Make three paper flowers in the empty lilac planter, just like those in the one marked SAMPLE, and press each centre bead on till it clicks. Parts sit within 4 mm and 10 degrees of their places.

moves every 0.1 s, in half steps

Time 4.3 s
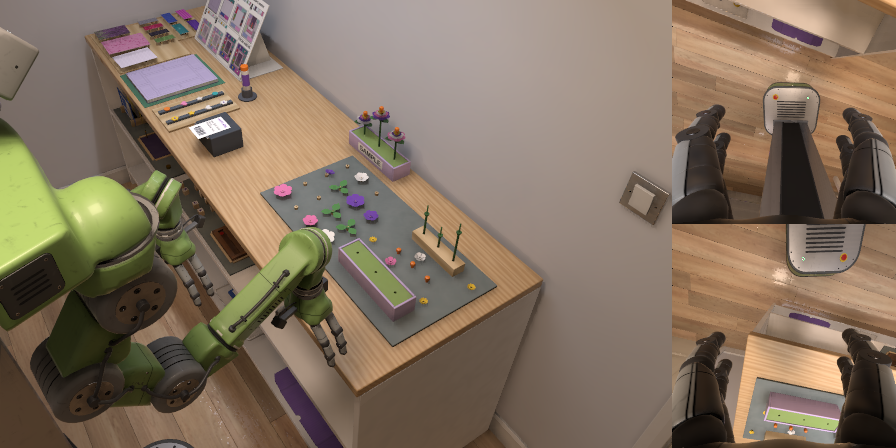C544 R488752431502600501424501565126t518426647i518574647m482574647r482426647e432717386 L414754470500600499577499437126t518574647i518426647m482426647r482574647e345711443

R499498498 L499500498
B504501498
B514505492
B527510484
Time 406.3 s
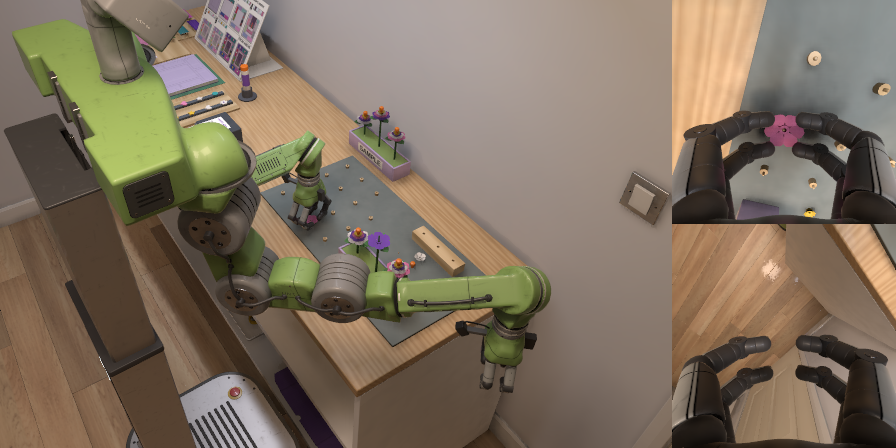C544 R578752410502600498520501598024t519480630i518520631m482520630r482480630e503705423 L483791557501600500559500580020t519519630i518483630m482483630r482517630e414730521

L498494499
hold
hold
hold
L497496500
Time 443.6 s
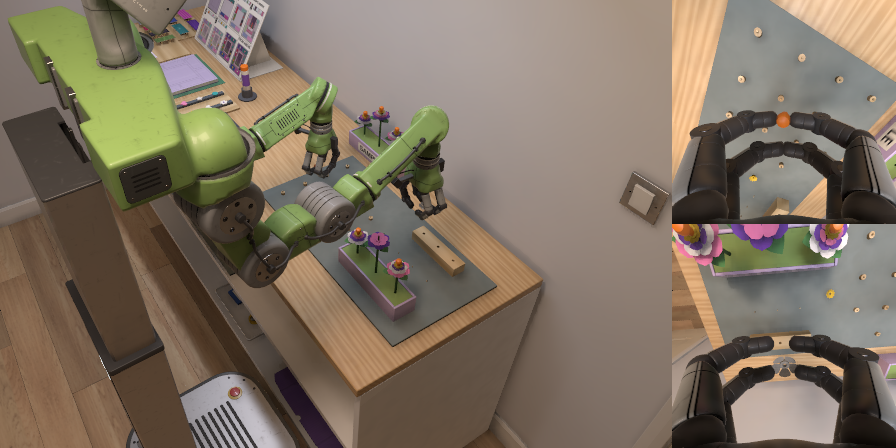C544 R551742518504600504450498587014t519483630i518513629m482519631r482482631e495700468 L491768584501600501551499586010t519512630i518486631m482494630r482506630e430717537

R453472463 L498498499
R448486460499496502500
R445496457499496502500e457500461 Le503502502
R446498456
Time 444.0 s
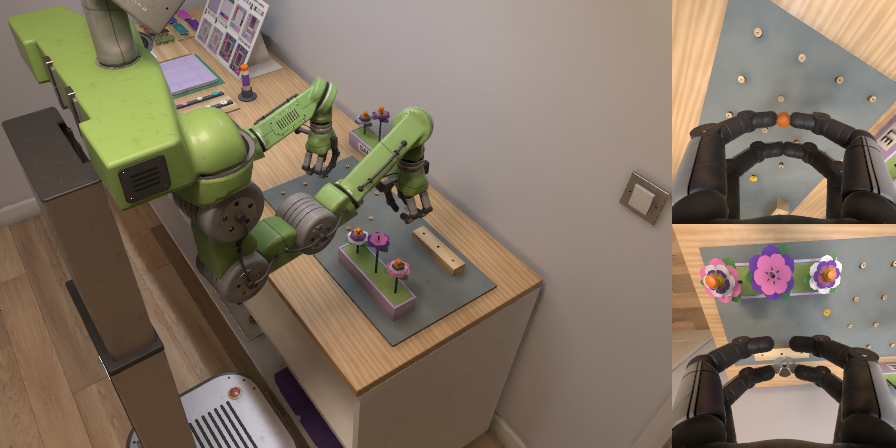C544 R541739510505600505448498586014t519483630i518513629m482519631r482482631e486701461 L491768584501600501551499586010t519512630i518486631m482494630r482506630e430717538

R447502454502498501500
R447502454
R444500454499498502500e458520462 Lt500497499i500507496
R445500457499498502500 Le505496504
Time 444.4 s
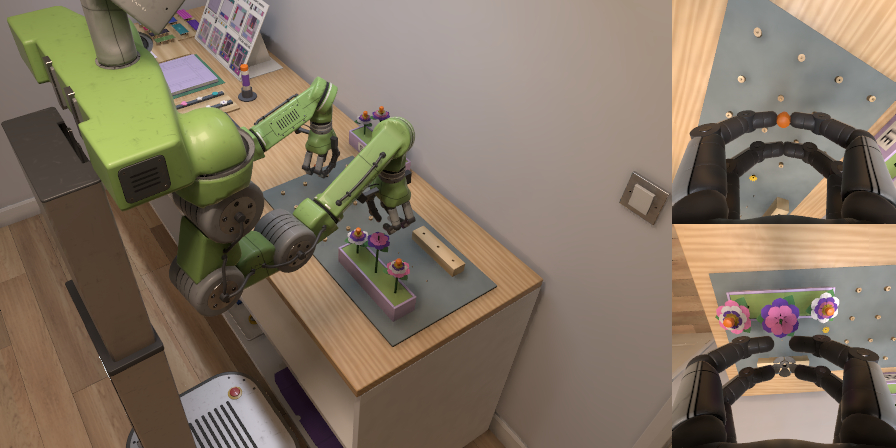C544 R530738501505600506447497585014t519483630i518513629m482519631r482482631e476704452 L491768584501600501551499586010t519512630i518486631m482494630r482506630e430717538

R448506462e464526469 Le502496501
R456510468
R473520480
R489524492
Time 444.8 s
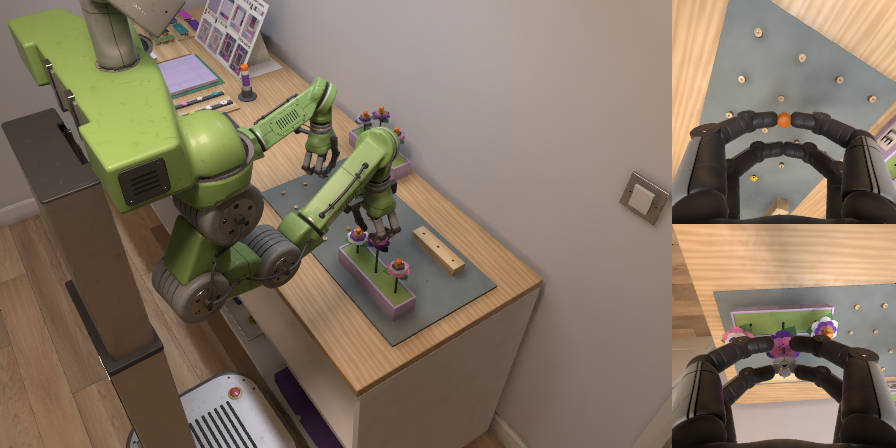C544 R523741496504600506447497585014t519483630i518513629m482519631r482482631e469708446 L491768584501600501551499586010t519513630i518487630m482494630r482506630e430717538

R497522498
R498512499
R498506499
hold
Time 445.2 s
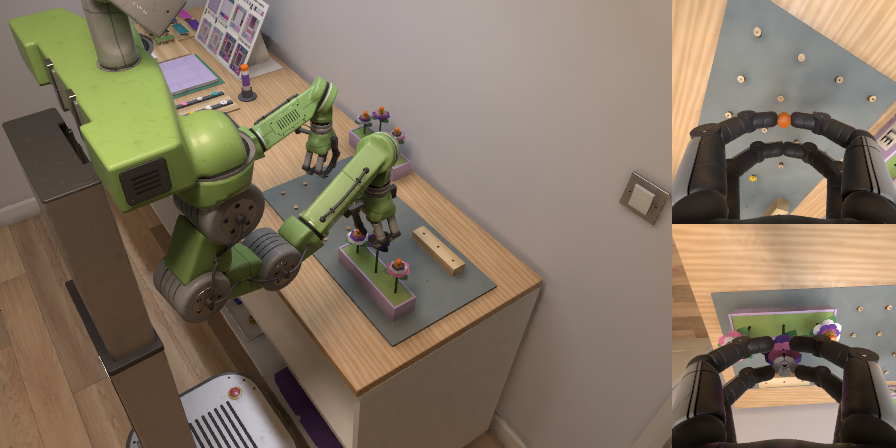C544 R523744496504600506447497585014t519483630i518513629m482519631r482482631e469710446 L491768584501600501551499586010t519513630i518487630m482494630r482506630e430717538

hold
hold
hold
hold
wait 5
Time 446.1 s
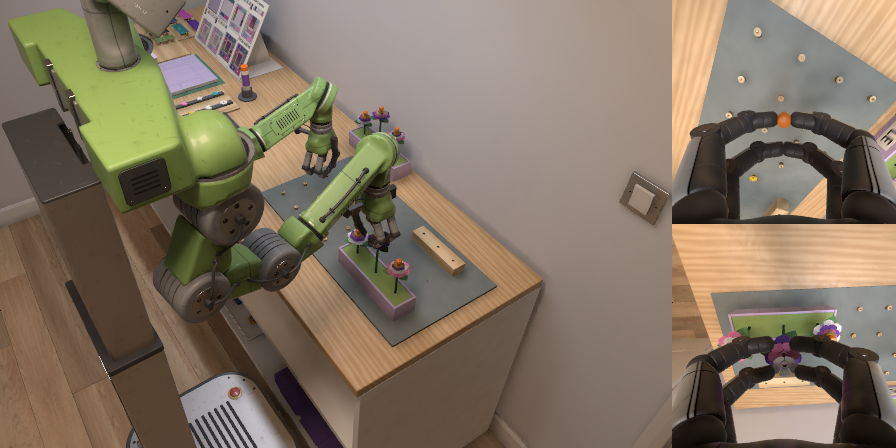C544 R523744496504600506447497585014t519483630i518513629m482519631r482482631e469710446 L491768584501600501551499586010t519513630i518487630m482494630r482506630e430717538

R500500497
R500502497
hold
R497502498
hold
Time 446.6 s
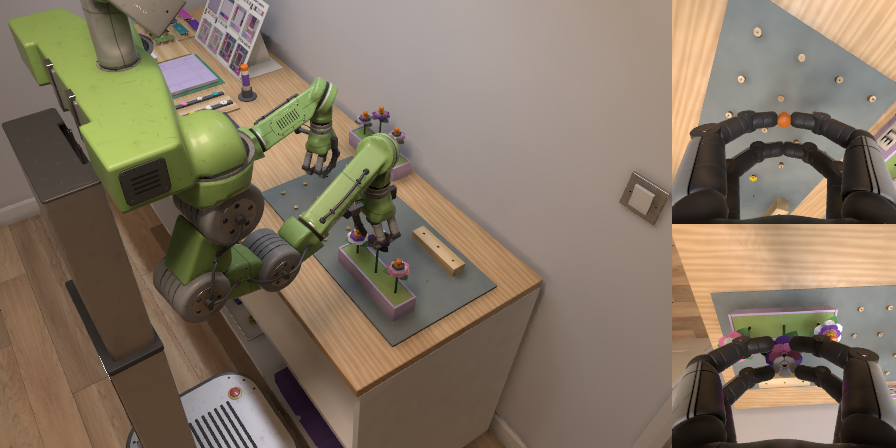C544 R523744496504600506447497585014t519483630i518513629m482519631r482482631e469711445 L491768584501600501551499586010t519513630i518487630m482494630r482506630e430717538

hold
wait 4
R500498500
hold
R498500499
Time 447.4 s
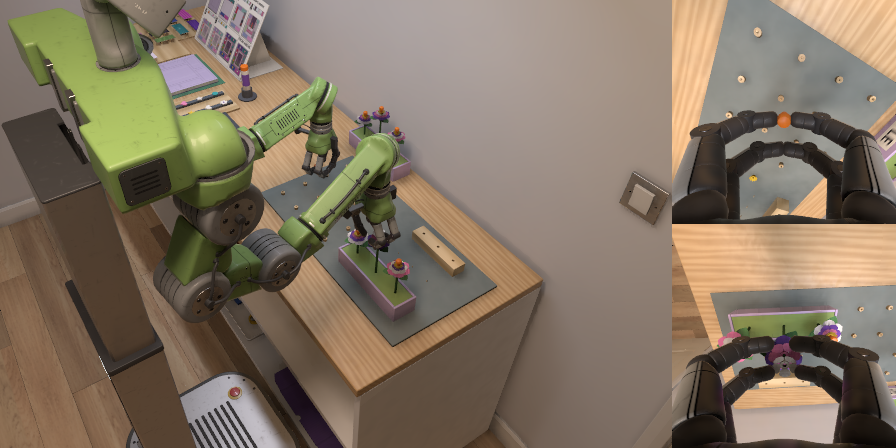C544 R523744496504600506447497585014t519483630i518513629m482519631r482482631e469711446 L491768584501600501551499586010t519513630i518487630m482494630r482506630e430717538

R500502497
hold
R498502499
hold
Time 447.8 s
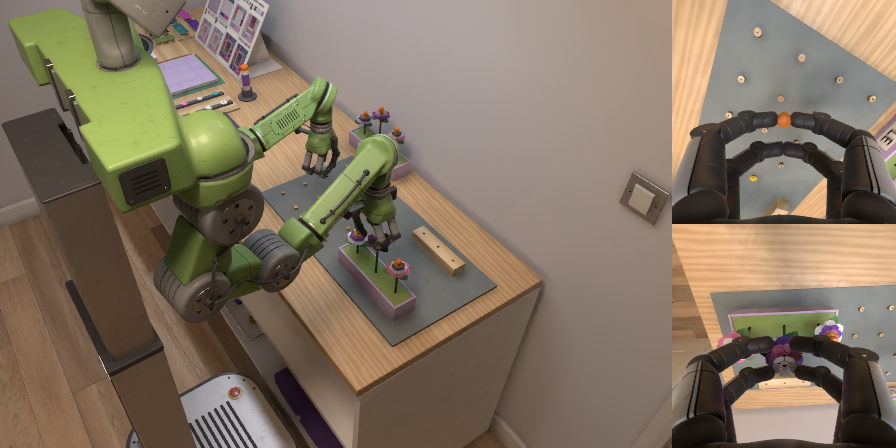C544 R523745496504600506447497585014t519483630i518513629m482519631r482482631e469711445 L491768584501600501551499586010t519513630i518487630m482494630r482506630e430717538

R498502499
R498502499
hold
hold
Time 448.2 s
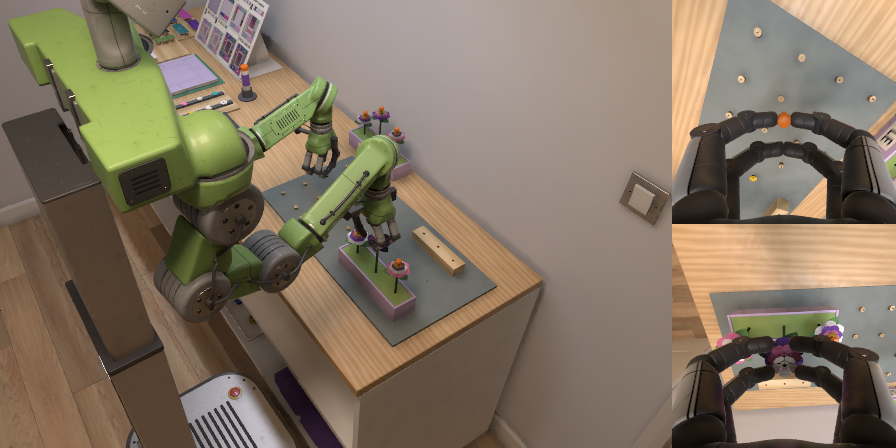C544 R523745496504600506447497585014t519483630i518513629m482519631r482482631e469712445 L491768584501600501551499586010t519513630i518487630m482494630r482506630e430717538

hold
R497500498 Li500505498
R497502498
R497504498
hold
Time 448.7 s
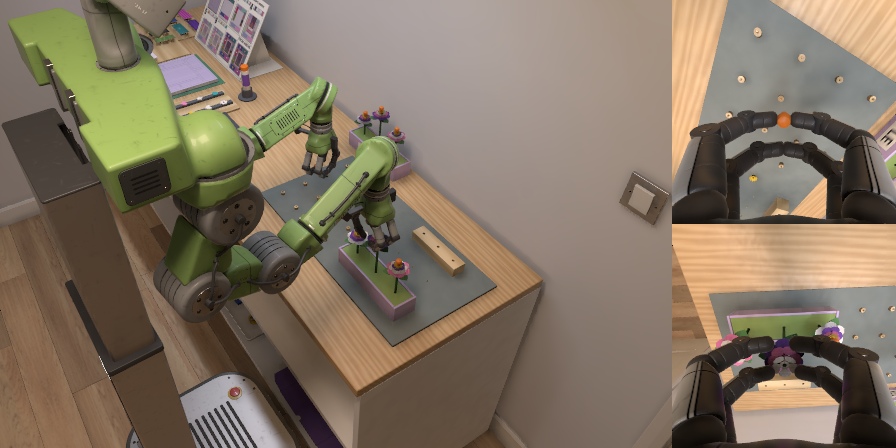C544 R523746496504600506447497585014t519483630i518513629m482519631r482482631e468712445 L491768584501600501551499586010t519512630i518487631m482494630r482506630e430717538

R500502497
R500502497
hold
R498500499
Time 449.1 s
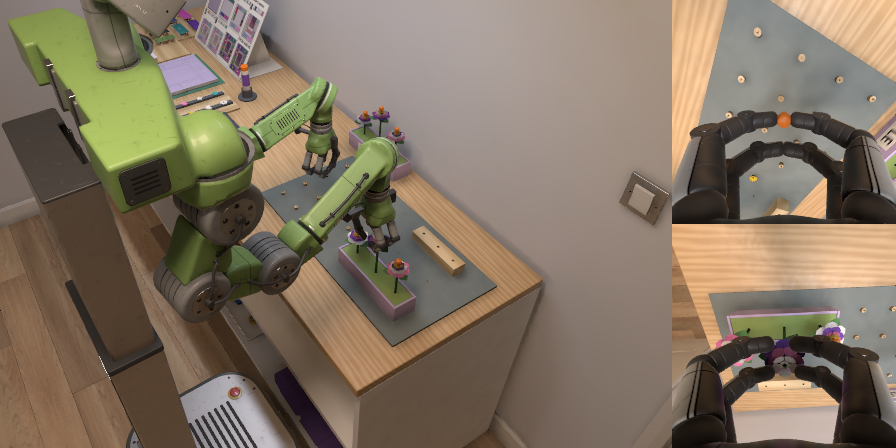C544 R523747495504600506447497585014t519483630i518513629m482519631r482482631e468713445 L491768584501600501551499586010t519512630i518487631m482494630r482506630e430717538

hold
hold
R498500499
R498502499
R497504500
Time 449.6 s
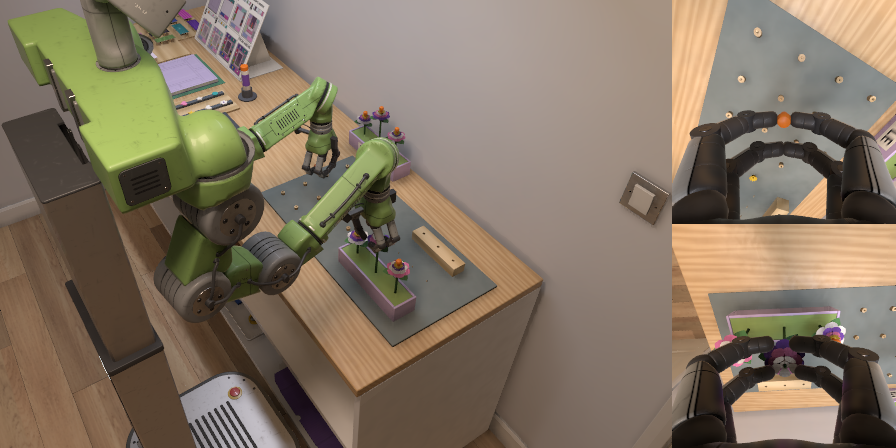C544 R523747496504600506447497585014t519483630i518513629m482519631r482482631e468713445 L491768584501600501551499586010t519512630i518487631m482494630r482506630e430717538

R497506500
hold
R500504500
hold
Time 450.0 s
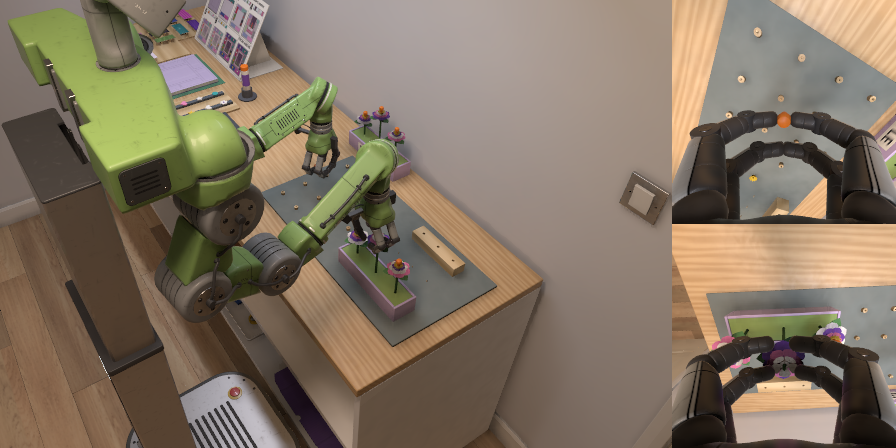C544 R523748496504600506447497585014t519483630i518513629m482519631r482482631e468714445 L491768584501600501551499586010t519512630i518487631m482494630r482506630e430717538

R498500499
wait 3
Rt500501500i500499500m500494498r500505498
R498500496m500494497r500505497
Rt500499500i500501500m500496498r500504498
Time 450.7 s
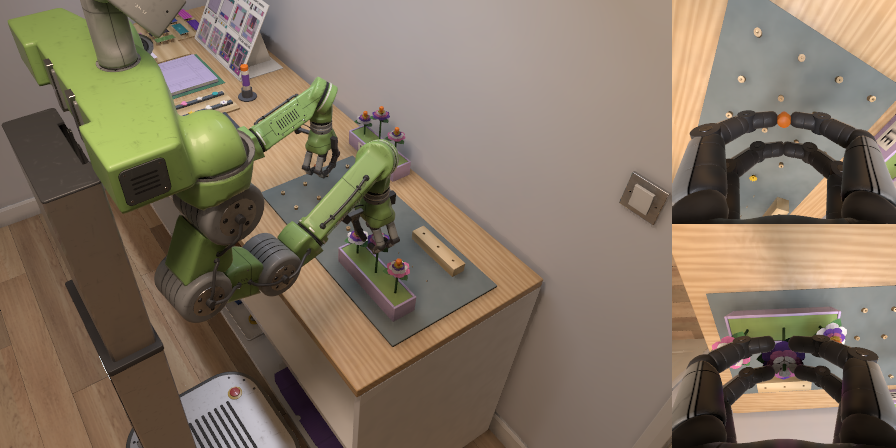C544 R523748496504600506447497585013t519484630i518512629m482519631r482482631e468714445 L491768584501600501551499586010t519512630i518487631m482494630r482506630e430717538

Rt500497501i500506501m500500499r500500499
Rt500496500i500508501m500502499r500498499
Rt500497500i500507501r500497499
Rm500502500
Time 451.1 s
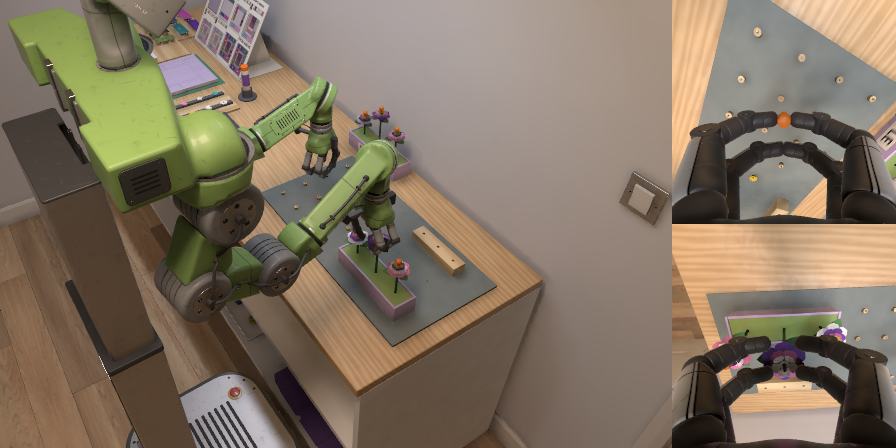C544 R523748496504600506447497585024t519480630i518520630m482520630r482480630e468714445 L491768584501600501551499586010t519512630i518487631m482494630r482506630e430717538

hold
hold
Rt500497500i500502500m500502500r500498500
Rt500494500i500506500m500506500r500495500
Ri500505500
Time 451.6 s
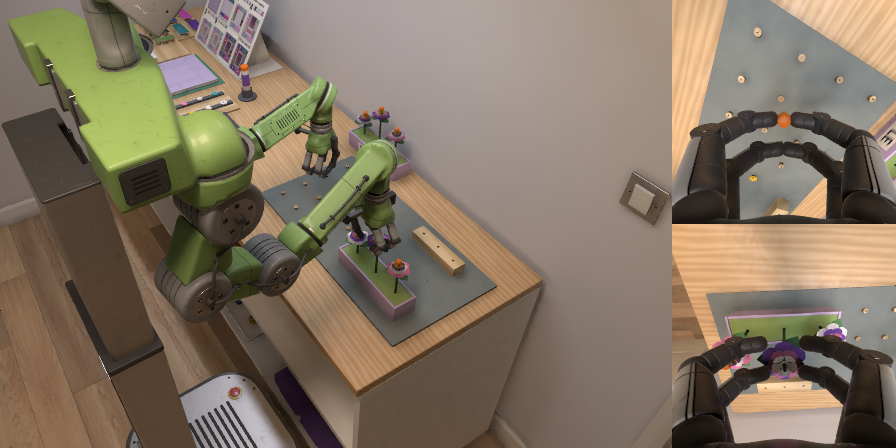C544 R523748496504600506447497585033t519475630i518524630m482524631r482476630e468714445 L491768584501600501551499586010t519512630i518487631m482494630r482506630e430717538

hold
hold
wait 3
R500492497
R500484497
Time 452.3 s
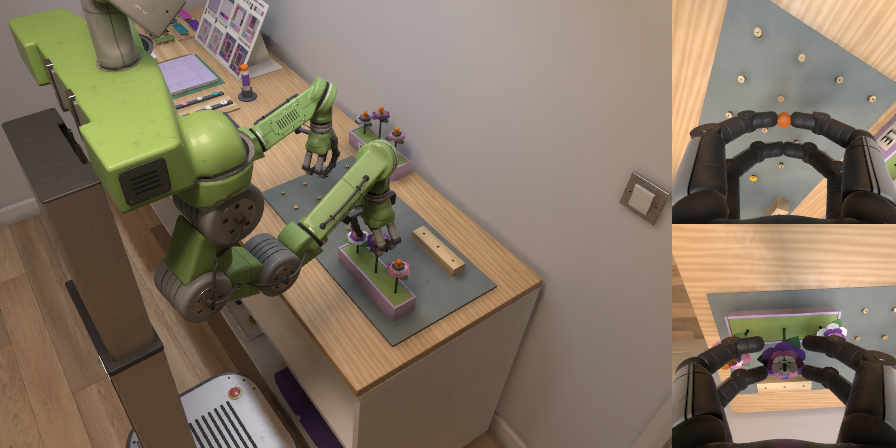C544 R523748496504600506447497585037t519473630i518526631m482527631r482474630e468714445 L491768584501600501551499586010t519512630i518487631m482494630r482506630e430717538

R498476499
R498470499
R499468502
R499470504
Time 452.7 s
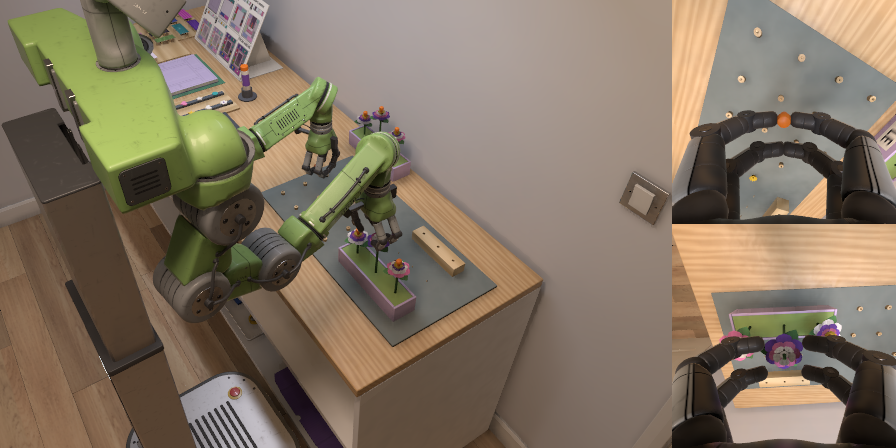C544 R523743496504600506447497585037t519473630i518526631m482527631r482474630e469710446 L491768584501600501551499586010t519512630i518487631m482494630r482506630e430717538

R505476524
R511486543498502499500m500499500
R516494559497504500500
R521498567499506502500t500501500e537486551
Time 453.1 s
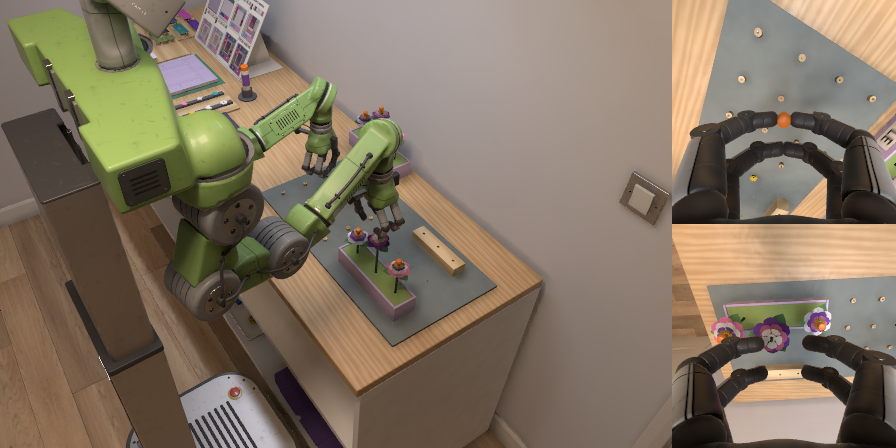C544 R525740503504600504448498585037t519473630i518526631m482526631r482474630e474707452 L491768584501600501551499586010t519512630i518487631m482494630r482506630e430717538

R524498569500506500500i500499500m500499500r500501500
R521500570500504500500t500502500i500498500m500498500r500502500e534482552
R517506569500504500500i500497499m500497499r500503499 L497498498498500499500
R513510571500506500500i500498500m500498500r500502500
